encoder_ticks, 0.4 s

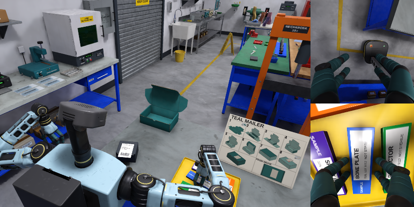R joints 74 82 -83 102 -94 82 37, 428 -424 18, 0 0 -100, -96 29 0, 59, tips 19 -38 131, 19 37 131, -19 37 131, -19 -38 131. L joints 123 119 -99 132 -78 112 -69, 257 410 150, 1 -17 -98, 4 -98 17, 59, tips 19 38 131, 19 -37 131, -19 -38 131, -19 38 131. Torso joints 629. Base. Camera -357 -436 950, 80 30 -51, 37 -93 2
2895,2978,1103,3209,979,2983,2472,59,19,-38,131,19,37,131,-19,37,131,-19,-38,131,3449,3399,923,3545,1165,3325,1267,59,19,38,131,19,-37,131,-19,-38,131,-19,38,131,629,0,0,2048

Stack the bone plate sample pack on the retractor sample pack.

2893,2976,1102,3207,980,2981,2471,48,19,-32,131,19,32,131,-19,31,131,-19,-32,131,3450,3397,923,3545,1166,3326,1268,59,19,38,131,19,-38,131,-19,-38,131,-19,38,131,628,0,0,2048
